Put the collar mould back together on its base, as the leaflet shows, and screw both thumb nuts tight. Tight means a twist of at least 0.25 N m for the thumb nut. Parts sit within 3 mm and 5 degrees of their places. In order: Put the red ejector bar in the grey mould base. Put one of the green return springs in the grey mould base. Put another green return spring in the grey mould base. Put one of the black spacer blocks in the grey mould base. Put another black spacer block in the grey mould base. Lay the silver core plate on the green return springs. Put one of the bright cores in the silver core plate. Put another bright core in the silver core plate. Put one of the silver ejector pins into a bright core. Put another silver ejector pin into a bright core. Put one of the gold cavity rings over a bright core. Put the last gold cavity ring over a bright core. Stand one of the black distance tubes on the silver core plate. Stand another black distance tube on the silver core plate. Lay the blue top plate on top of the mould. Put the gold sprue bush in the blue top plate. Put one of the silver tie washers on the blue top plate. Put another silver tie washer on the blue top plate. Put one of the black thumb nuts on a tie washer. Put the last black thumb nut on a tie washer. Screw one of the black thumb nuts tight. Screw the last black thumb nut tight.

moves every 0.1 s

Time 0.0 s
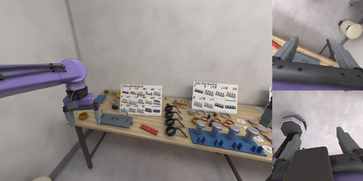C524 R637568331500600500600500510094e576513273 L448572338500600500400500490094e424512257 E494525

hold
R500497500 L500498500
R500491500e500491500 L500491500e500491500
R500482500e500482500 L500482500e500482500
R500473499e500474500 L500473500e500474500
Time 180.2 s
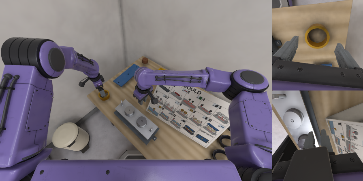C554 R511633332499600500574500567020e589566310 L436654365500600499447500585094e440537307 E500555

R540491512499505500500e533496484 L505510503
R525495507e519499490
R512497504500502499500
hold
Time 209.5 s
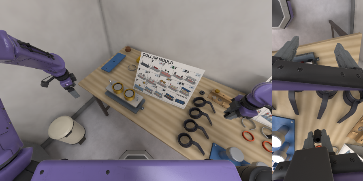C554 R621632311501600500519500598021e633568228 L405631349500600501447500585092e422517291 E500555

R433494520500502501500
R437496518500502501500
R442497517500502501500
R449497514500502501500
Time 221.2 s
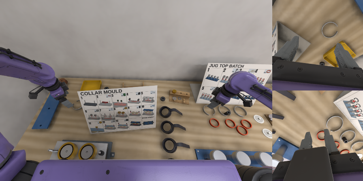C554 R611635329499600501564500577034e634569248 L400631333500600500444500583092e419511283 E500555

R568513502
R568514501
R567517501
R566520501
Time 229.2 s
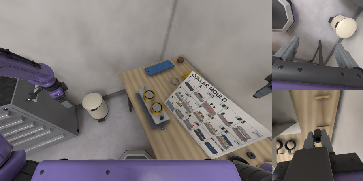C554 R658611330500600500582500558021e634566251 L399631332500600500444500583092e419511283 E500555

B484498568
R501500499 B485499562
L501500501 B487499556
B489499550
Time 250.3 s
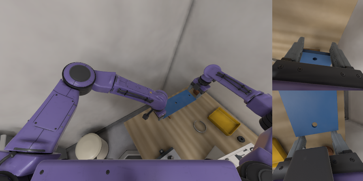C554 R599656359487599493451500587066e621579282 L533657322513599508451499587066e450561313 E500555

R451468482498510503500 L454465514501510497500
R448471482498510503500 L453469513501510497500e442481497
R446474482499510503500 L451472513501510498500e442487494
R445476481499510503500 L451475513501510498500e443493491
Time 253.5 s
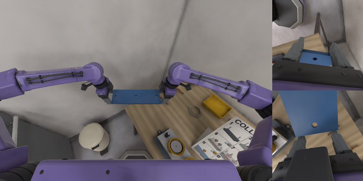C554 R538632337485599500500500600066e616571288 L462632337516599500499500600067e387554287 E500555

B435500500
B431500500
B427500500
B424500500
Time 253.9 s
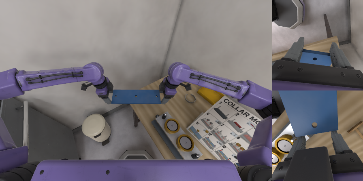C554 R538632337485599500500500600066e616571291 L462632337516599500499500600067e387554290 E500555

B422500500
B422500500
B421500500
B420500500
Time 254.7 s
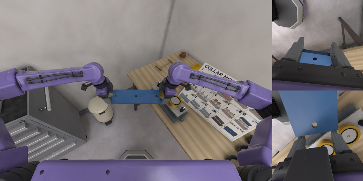C554 R538632338485599500500500600066e616571291 L462632337516599500499500600067e387554291 E500555

B428500499
B432500499
B436500500
B441500500
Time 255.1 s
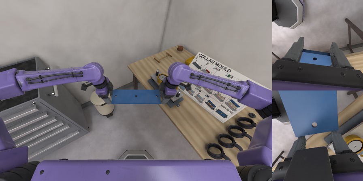C554 R538632338485599500500500600066e616571292 L462632337516599500499500600067e387554291 E500555

B445500500
B451500500
B457500500
B463500500
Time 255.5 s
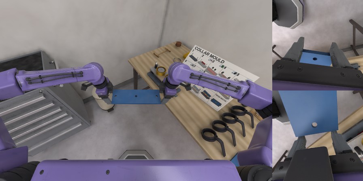C554 R538632338485599500500500600066e616571292 L462632337516599500499500600067e387554291 E500555

B469500500
B476500500
B483500500
B490500499
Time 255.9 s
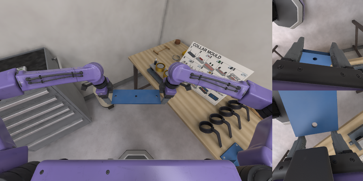C554 R538632338485599500500500600066e616571292 L462632337516599500499500600067e387554291 E500555

hold
B500500497
B501500494
B500500491
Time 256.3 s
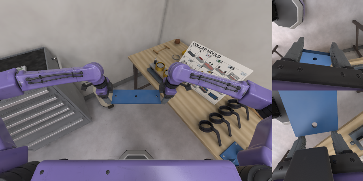C554 R538632337485599500500500600066e616571291 L462632337516599500499500600067e387554290 E500555

B500500488
B500500486
B500500484
B500500484
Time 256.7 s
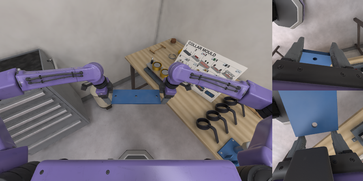C554 R538632338485599500500500600066e616571291 L462632337516599500499500600067e387554291 E500555

B500500483
B500500482
B500500481
B500500482
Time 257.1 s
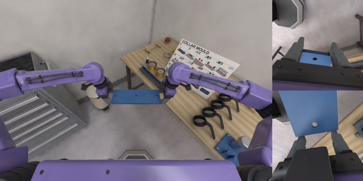C554 R538632338485599500500500600066e616571291 L462632337516599500499500600067e387554291 E500555

B500500483
B500500485
B500500486
B500500488
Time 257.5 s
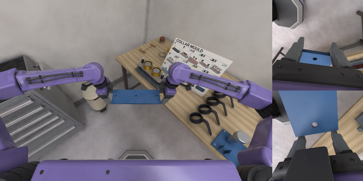C554 R538632337485599500500500600066e616571291 L462632337516599500499500600067e387554291 E500555

B500500490
B500500494
B500500497
B500500498
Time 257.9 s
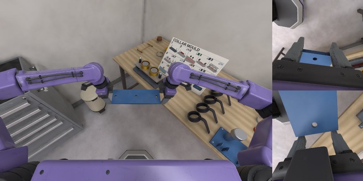C554 R538632338485599500500500600066e616571291 L461632337515599500499500600067e387554291 E500555

B500500497
B500500495
B500500492
B500500489
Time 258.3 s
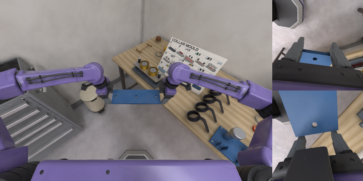C554 R538632338485599500500500600066e616571291 L462632337516599500499500600067e387554291 E500555

B500500487
B500500485
B500500483
B500500482
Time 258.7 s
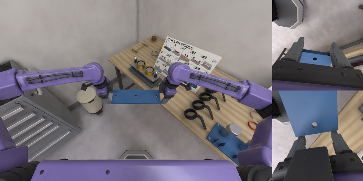C554 R538632338485599500500500600066e616571291 L462632337516599500499500600067e387554291 E500555

B500500482
B500500482
B500500482
B500500483
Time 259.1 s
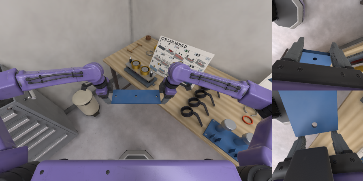C554 R538632338485599500500500600066e616571291 L462632337516599500499500600067e387554291 E500555

B500500485
B500500487
B501500489
B501500491
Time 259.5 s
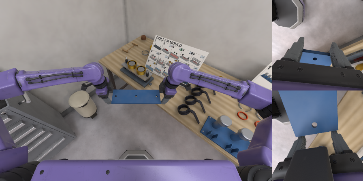C554 R538632338485599500500500600066e616571291 L462632337515599500499500600067e387554291 E500555

B500500494
hold
B500500499
B500500497
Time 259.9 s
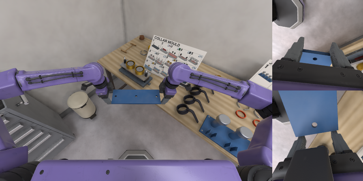C554 R538632338485599500500500600066e616571291 L462632337515599500499500600067e387554291 E500555

B500500494
B500500490
B500500488
B500500485
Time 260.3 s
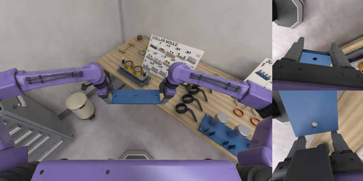C554 R538632337485599500500500600066e616571291 L462632337516599500499500600067e387554291 E500555

B500500484
B500500483
B500500482
B500500482
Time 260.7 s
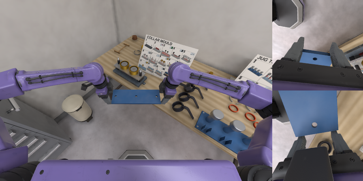C554 R538632337485599500500500600066e616571291 L462632337516599500499500600067e387554291 E500555

B500500482
B500500484
B500500485
B500500487
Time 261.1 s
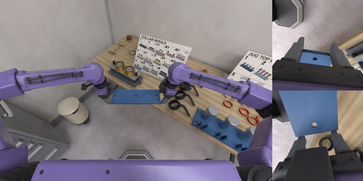C554 R538632338485599500500500600066e616571291 L462632337515599500499500600067e387554291 E500555

B500500490
B500500493
B500500496
B502500498
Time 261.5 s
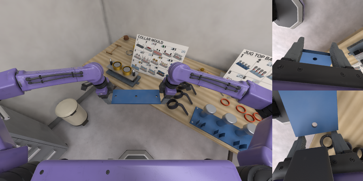C554 R538632337485599500500500600066e616571291 L462632337515599500499500600067e387554291 E500555

B509500499
B521500500
B534500500
B545500500
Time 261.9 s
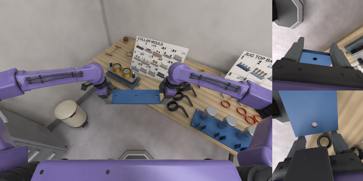C553 R538631338485599501500499600066e616571293 L462631338515599501499499600067e387554293 E500555

B555500500
B563500500
B568500499
B571500499
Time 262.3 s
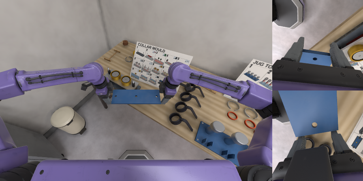C554 R538632338485599500500500600066e616571291 L462632337516599500499500600067e387554291 E500555

B571500499
B569500500
B563500499
B556500500
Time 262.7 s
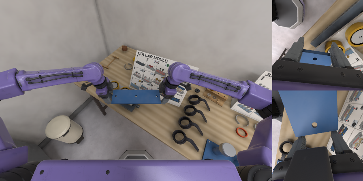C554 R538632337485599500500500600066e616571293 L462632337516599500499500600067e387554293 E500555

B546500500
B536500500
B523500499
B511500500
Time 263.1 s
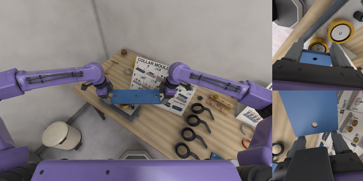C554 R538632337485599500500500600066e616571291 L462632337516599500499500600067e387554291 E500555

hold
hold
hold
hold
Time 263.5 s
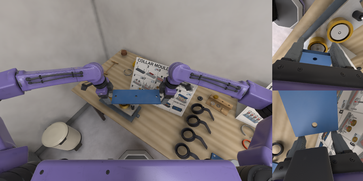C554 R538631338485599500500500600066e616571292 L462632337516599500499500600067e387554291 E500555

hold
hold
hold
hold
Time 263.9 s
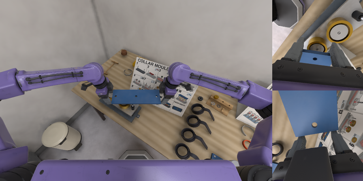C554 R538632337485599500500500600066e616571291 L462632337516599500499500600067e387554290 E500555

R492489498 L508489498
R491482498500500503500 L507482500
R488477496500503503500 L504477504500503498500
R483478492500506503500 L500477509500507498500
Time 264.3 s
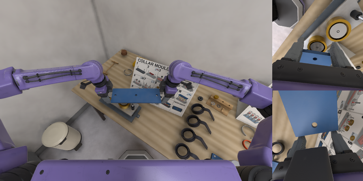C554 R538629337485599500500500600066e616569291 L461629337516599500500500600067e387553290 E500555

R476484490500509503500 L493483515500510497500
R470490491500511503500 L488489519500511497500
R465496492500512503500e486499515 L484496522500512497500
R463499493500512503500 L484501523500512497500
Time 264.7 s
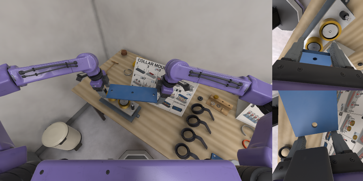C554 R531625335485599502512500599066e613567294 L455624344515599498512500599067e386553290 E500555

R463502493500512503500 L484504522500512497500
R463504493500512503500 L486505521500512497500
R463505493501512503500 L487505520500512498500e503511506
R463506494501512502500e478502518 L488506520500512498500
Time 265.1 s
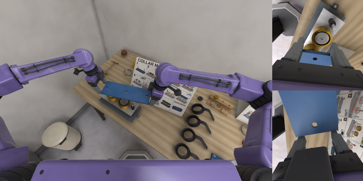C554 R521627332485599504526500596066e607567299 L448627352515599495526500597067e387556291 E500555

R463506494501512502500 L488508520500512498500
R463508495501512502500 L489510520500512497500
R463509495501512503500 L491511519500512497500
R464510495501512503500 L492512518500512497500
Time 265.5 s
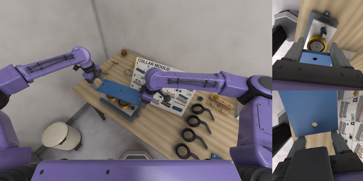C554 R512630330487599506538499593066e599567305 L442630359514599494538500593067e389559293 E500555

R466513495501512503500e475506514 L495514517500512498500
R470515495501512503500 L499517515500512498500
R476516496501510503500 L503517511500510498500
R483513497501507503500 L507516507499508498500
